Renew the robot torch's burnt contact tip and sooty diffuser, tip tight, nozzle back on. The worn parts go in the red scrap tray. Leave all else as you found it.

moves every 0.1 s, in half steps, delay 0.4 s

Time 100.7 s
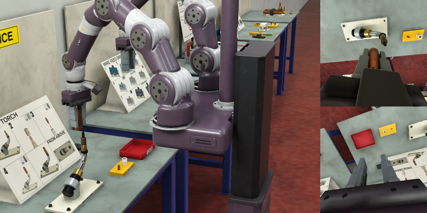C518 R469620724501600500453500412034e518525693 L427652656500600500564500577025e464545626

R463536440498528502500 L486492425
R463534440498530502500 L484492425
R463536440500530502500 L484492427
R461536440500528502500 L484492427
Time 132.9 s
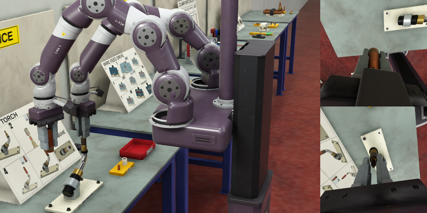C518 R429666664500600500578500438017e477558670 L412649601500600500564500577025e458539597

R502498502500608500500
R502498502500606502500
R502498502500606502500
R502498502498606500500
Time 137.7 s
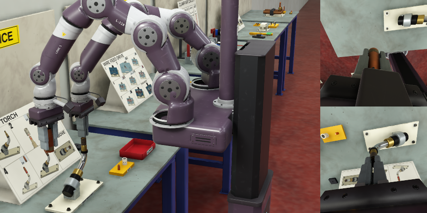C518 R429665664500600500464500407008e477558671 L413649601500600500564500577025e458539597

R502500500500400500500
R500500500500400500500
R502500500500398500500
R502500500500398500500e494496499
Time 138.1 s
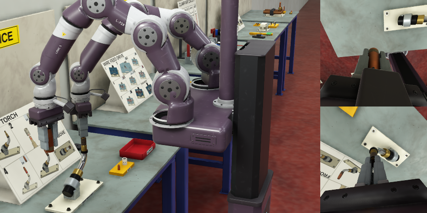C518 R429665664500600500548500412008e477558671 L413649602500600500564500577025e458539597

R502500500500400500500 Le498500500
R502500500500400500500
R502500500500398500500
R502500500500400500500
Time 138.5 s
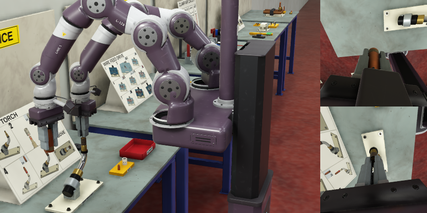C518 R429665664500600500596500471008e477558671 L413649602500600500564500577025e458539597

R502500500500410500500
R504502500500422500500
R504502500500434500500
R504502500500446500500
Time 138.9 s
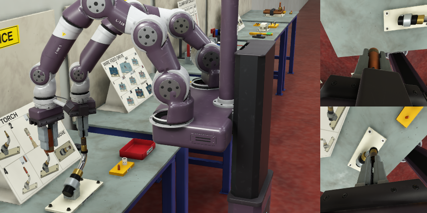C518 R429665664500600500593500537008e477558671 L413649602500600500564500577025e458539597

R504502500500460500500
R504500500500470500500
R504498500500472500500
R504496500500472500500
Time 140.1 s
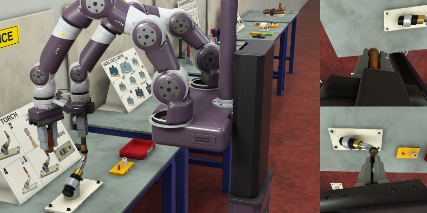C518 R429665664500600500517500598008e477557671 L412649601500600500564500577025e458539597

R502500502500524502500
R500498502500538500500
R500498502500550500500
R502498502500564500500
R504498500500576500500
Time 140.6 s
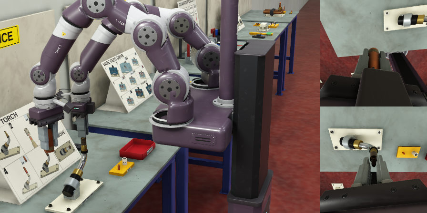C518 R429665664500600500521500598017e477557670 L413649601500600500564500577025e458539597

R502498500500590500500
R502498502500600500500
R502500504500606500500
R504500504500606500500
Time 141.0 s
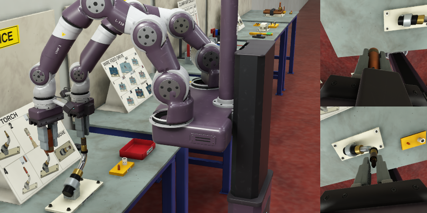C518 R429665664500600500549500587017e477558670 L412649601500600500564500577025e458539597

R504498502500606500500
R504496502500606500500
R502498500500608500500
R502498500500608500500
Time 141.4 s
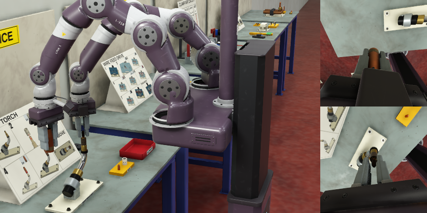C518 R429665664500600500597500524017e477558671 L412649601500600500564500577025e458539597

R502498500500606500500
R504498502500606500500
R504498502500606500500
R504498502500606500500
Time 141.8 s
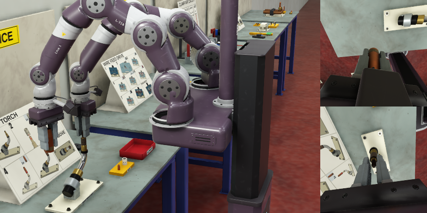C518 R429665664500600500589500455017e477558671 L412649601500600500564500577025e458539597

R502498500500606500500
R502498500500606500500
R502498502500606502500
R502498502500606502500
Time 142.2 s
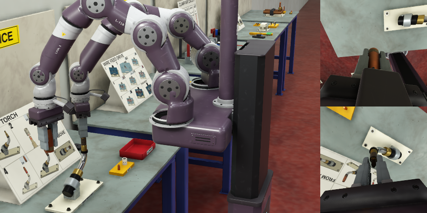C518 R429665664500600500528500404017e477558671 L412649601500600500564500577025e458539597

R504498502500608500500
R504498502500608500500
R502498502500606502500
R502498502500606502500
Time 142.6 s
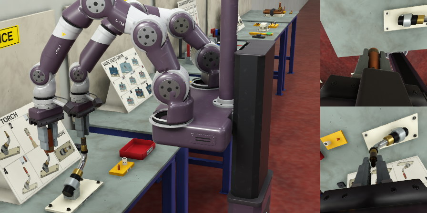C518 R429665664501600500450500413017e477558670 L412649601500600500564500577025e458539597

R502498500498606500500e494496501
R502498500498604500500 Le498502500
R502500502500596500500
R504500504502584500500
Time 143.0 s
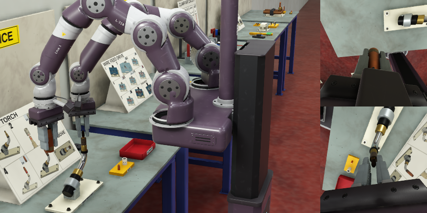C518 R429665664500600500401500487017e477558671 L412649601500600500564500577025e458539597

R502496502500570502500
R504498500500556502500
R502498502500542500500
R500498502500530500500
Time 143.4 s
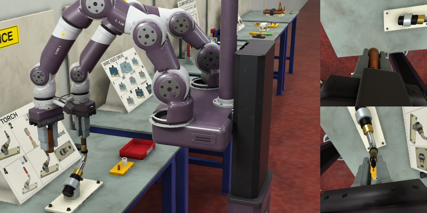C518 R429666664500600500420501560017e477558671 L412650601500600500564500577025e458539597

R502498502500516500500
hold
hold
hold
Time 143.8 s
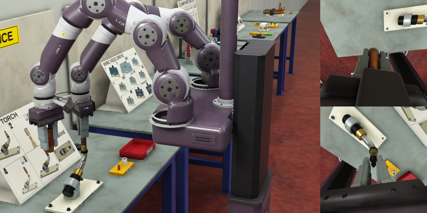C518 R429665664500600500454500589017e477558671 L413649601500600500564500577025e458539597

R502498502500498500483
hold
hold
hold
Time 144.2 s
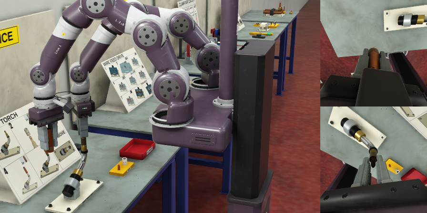C518 R429665664500600500461500592017e477558671 L412649601500600500564500577025e458539597

hold
hold
R502498502500488502500
R502498502500474502500
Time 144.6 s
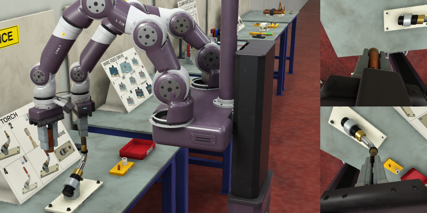C518 R429665664500600500460500592008e477558671 L413649601500600500564500577025e458539597

R502498502500472500500
R502498502500472500500
R502498502500464500500
R502498502500452500500
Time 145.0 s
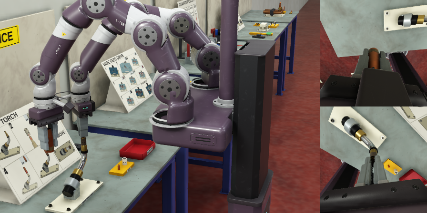C518 R429665664500600500454500589008e477558671 L412649601500600500564500577025e458539597

R502498502500440500500
R502498502500428502500
R502498500500416500500
R502498500500406500500
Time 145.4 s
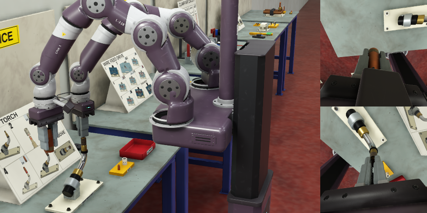C518 R429665664500600500436500577008e477558671 L412649601500600500564500577025e458539597

R502498500498400500500
R502498500500398500500
R502498500500398500500
R502500502498398500500
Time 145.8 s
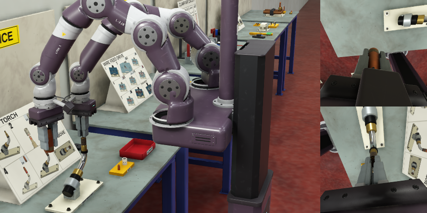C518 R429665664500600500403500524008e477558671 L412649602500600500564500577025e458539597

R504500502500400500500
R504500500500400500500
R504500500500400500500
R504500502500400500500
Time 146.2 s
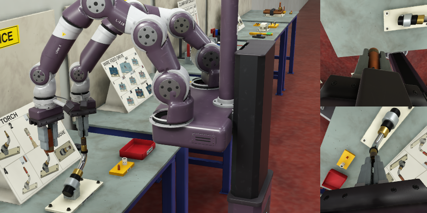C518 R429665664500600500414500449008e477558671 L412649602500600500564500577025e458539597

R504500502500400500500
R502500502500400500500
R502500502500398500500
R502500502500398500500
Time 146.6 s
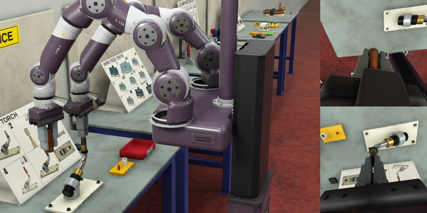C518 R429665664500600500473500404008e477558671 L412649602500600500564500577025e458539597

R502498502500400500500
R502498502500400500500e494496499
R502498502500400500500 Le498502500
R502500502500400502500
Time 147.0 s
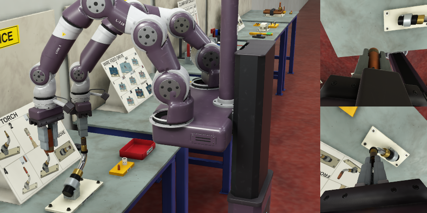C518 R429665664500600500539500408008e477558671 L413649601500600500564500577025e458539597

R504500502500398502500
R504500502500398500500
R502500502500400500500
R502500502500402500500
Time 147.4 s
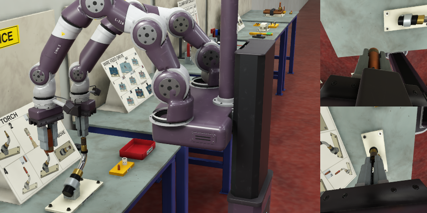C518 R429665664501600500595499470008e477557671 L412650601500600500564500577025e457538597

R502500502500410500500
R502500502500420502500
R502500502500434502500
R502498502500446500500
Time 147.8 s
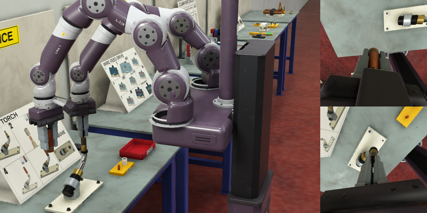C518 R429665664500600500589500545008e477558671 L412649601500600500564500577025e458539597

R502498502500460500500
R502498502500470500500
R502496502500472500500
R502492502500472500500
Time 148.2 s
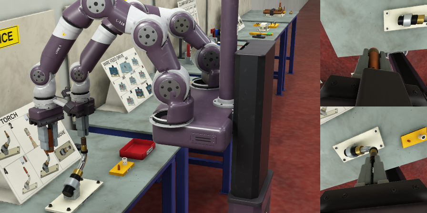C518 R429665664500600500551500586008e477558671 L413649601500600500564500577025e458539597

R502492502500478502500
R502492502500484502500
R504494502500490500500
hold
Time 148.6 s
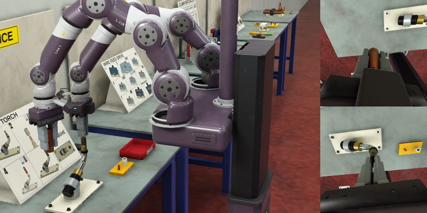C518 R429665664501600500528500596008e477558671 L412649601500600500564500577025e458539597

hold
R502496500
R502492500
R502486500
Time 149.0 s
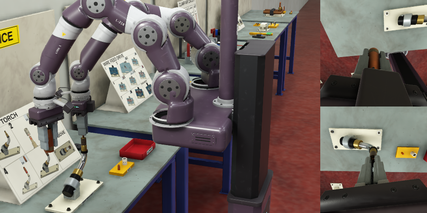C518 R429664664500600500517500598008e478557671 L412649601500600500564500577025e458539597

R504482500
R504480502500502500500
R504476504500506500500
R507472511500508500500
R513474523500510500500
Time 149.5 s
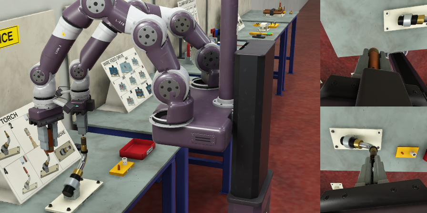C518 R429663664500600500517500598008e478556671 L412649601500600500564500577025e458539597

R522486538500512500500
R532504551500516500500
R539516564500518500500
R542522572500520500500e502492538
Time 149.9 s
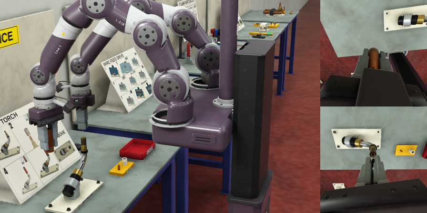C518 R429658664500600500520500598008e481552671 L412649601500600500564500577025e458539597

R542524576500522500500
R544524576502522500500
R544526576502520500500
R544528576502520500500
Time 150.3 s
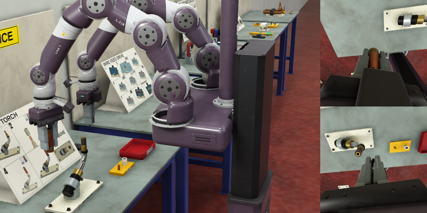C518 R434657674499600500531500595008e483549677 L412649601500600500564500577025e458539597

R544528576502522500500
R544524576500522500500
R546524575500522500500
R544526576502522500500
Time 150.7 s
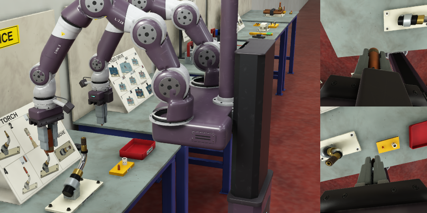C518 R444663690500600500545500589008e485549687 L412649602500600500564500577025e457538597

R544528574502520500500
R544528574502520500500
R544528576502522500500
R543528578502522500500
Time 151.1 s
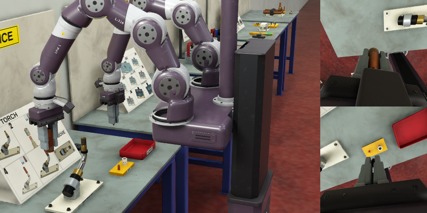C518 R454670708500600499561501579008e487551698 L412649602500600500564500577025e457538597

R543528578502522500500
R543528578502522500500
R540538572502522500500
R535552561502520500500
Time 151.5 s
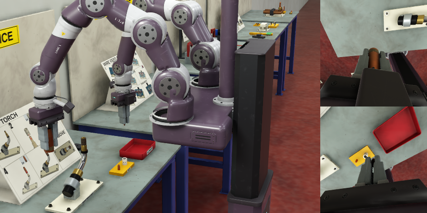C518 R463675722500600499572501570008e490555710 L413649602500600500564500577025e457538597

R522568540502520500500
R512578521502522500500e484570534
R507576507502520500500 Le504506500
R502568500502516500500
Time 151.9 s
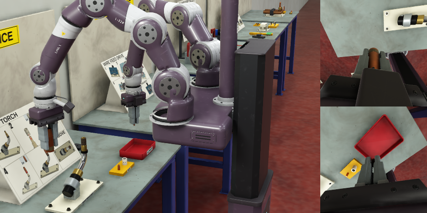C518 R473683741500600499584501555008e494562723 L413649602500600500564500577025e457538597

R502556496502512500500
R500544498502512502500
R500536498502508502500
R500524500500506500500
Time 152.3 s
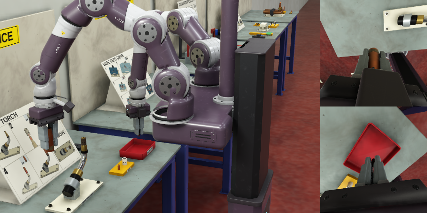C518 R476697747500600499591500543008e493576730 L413649602500600500564500577025e457538597

hold
R502500498
R502498498
hold
